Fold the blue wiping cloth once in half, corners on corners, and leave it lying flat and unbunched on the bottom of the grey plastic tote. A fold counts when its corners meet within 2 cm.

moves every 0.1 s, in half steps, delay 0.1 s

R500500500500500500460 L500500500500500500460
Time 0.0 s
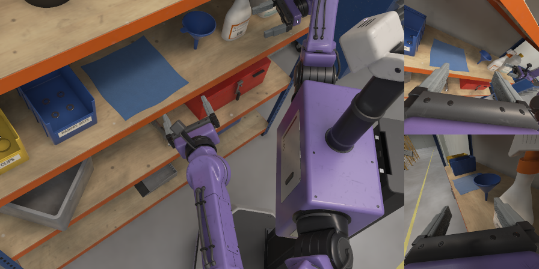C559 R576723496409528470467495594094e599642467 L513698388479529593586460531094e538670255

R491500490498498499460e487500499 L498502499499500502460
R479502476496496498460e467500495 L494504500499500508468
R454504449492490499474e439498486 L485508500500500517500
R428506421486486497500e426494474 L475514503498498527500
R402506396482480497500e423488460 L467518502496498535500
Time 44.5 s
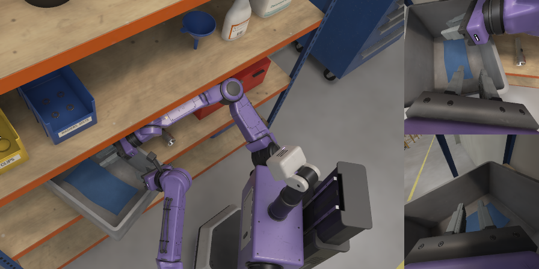C559 R450817407422545457452500587028e564790476 L488812397448571547580521557034e516806294

R610472467504480510500 L577502501465534555500
R599456480503488510500 L566510501467534556500
R590444491500494511500 L558514500470536557500
R582432501498500510500 L550520499472536558500
R576426505498504510500 L544524498473534560500
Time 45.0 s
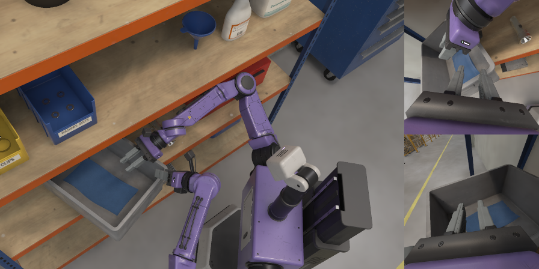C559 R472810401424539448441494581028e577792484 L503812397433558546573562528034e519797292

R574422509498508510500 L542526498473532560500
R572422510498508510500 L541526499473530562500
R571422512498508510500 L539526499473528560500
R565428511498508510500 L538524498474524559500e514466508
R552440510497508507500 L529520499479518547500e513470512
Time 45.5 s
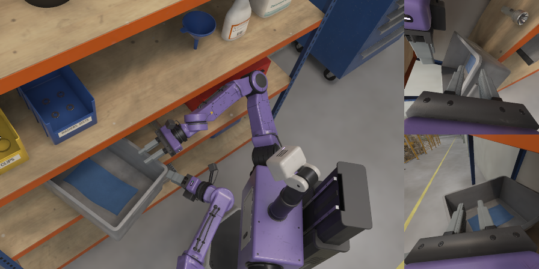C559 R487795402419532450445490583028e589793488 L511817396424537554543590499034e521791289

R538456507498506506500 L520516498484512534500e511476515
R522476505 L512508498490506520500e507484509
hold
hold
L500500500
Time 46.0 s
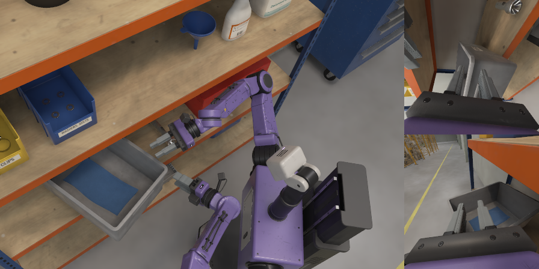C559 R495786404416528453448489585028e595794490 L516820396422524557520597486034e523787291

hold
hold
L497502503502500501513
L491502507
L481506514501498503500
L475508520503498503500
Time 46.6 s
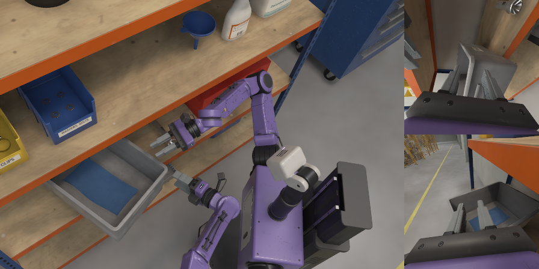C559 R495786404417528453448489585028e595794490 L515820397421523557519597487047e523787292

L468510526502498505500
L465512527504498506500
L465510529504498506500
L466512525
L474508522503500503500
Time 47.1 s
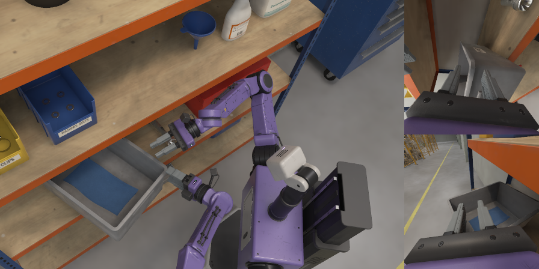C559 R495786404417529453448489585028e595794490 L509822402420519556516598489047e522789296

L481506516503500503500
hold
L496502505
hold
L498500499
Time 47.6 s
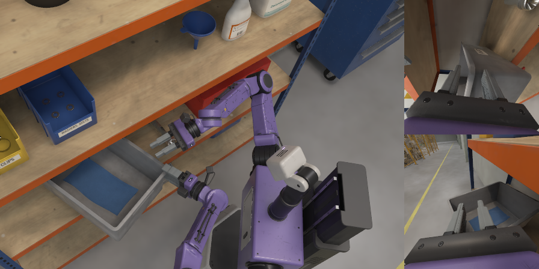C559 R495786404417529453448489585028e595794490 L505823405419517557514599490047e521791298

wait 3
L500500500500500500460
L500500500500500500460
L500500500500500500460
hold
hold
L500498500500500500477
hold
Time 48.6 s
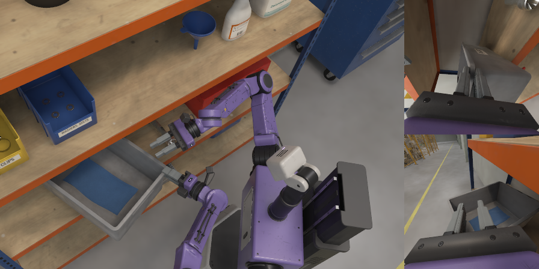C559 R495786404417528453448489585028e595794490 L505823405419517557514599491013e521791298

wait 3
L489500500
L475500503498498499500
L452500506498496499500
L431500511498494499500
L415500513498492499500
